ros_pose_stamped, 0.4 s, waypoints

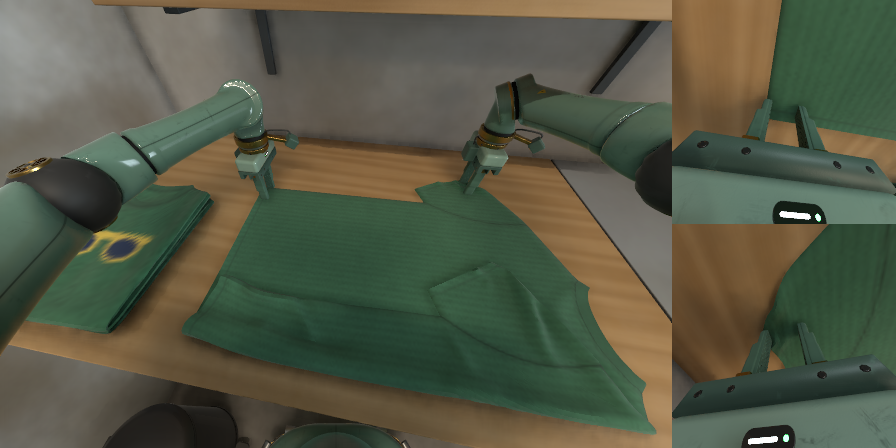R 694 -349 20, 0 0 -100, -99 15 0, 38. L 676 180 18, -1 0 -100, -99 16 1, 34. Base. Head 0 50. Camera 225 0 415, 64 0 -77, 0 -100 0
right_pose: {position: {x: 0.6941, y: -0.3490, z: 0.0201}, orientation: {x: -0.652, y: 0.758, z: -0.001, w: 0.000}}
right_gripper: {position: 0.0380}
left_pose: {position: {x: 0.6759, y: 0.1798, z: 0.0185}, orientation: {x: 0.649, y: -0.761, z: -0.002, w: 0.002}}
left_gripper: {position: 0.0340}
base: {forward: 0.0000, left: 0.0000, turn_left: 0.000}
head: {pan: 0.000, tilt: 0.873}

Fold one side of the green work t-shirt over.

right_pose: {position: {x: 0.6941, y: -0.3492, z: 0.0126}, orientation: {x: -0.652, y: 0.758, z: -0.001, w: 0.000}}
left_pose: {position: {x: 0.6763, y: 0.1797, z: 0.0112}, orientation: {x: 0.649, y: -0.761, z: -0.002, w: 0.002}}
base: {forward: 0.0000, left: -0.0001, turn_left: 0.000}
